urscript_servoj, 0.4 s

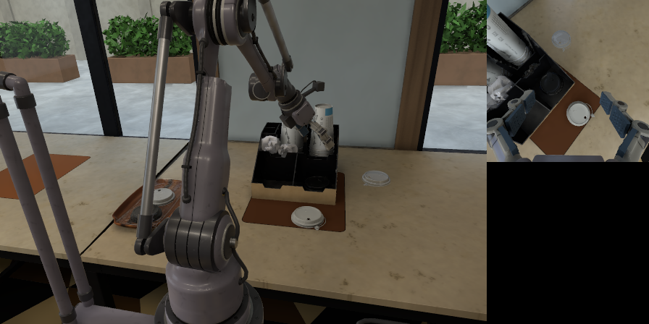R joints 3 28 123 -27 68 -127, 575 -132 214, 36 -45 -82, -78 -63 0, 106. Camera -378 -170 593, 88 24 -42, 24 -97 -5
servoj([0.0540, 0.4946, 2.1422, -0.4781, 1.1791, -2.2101])
rq_move(0)

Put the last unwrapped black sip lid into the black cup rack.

halt
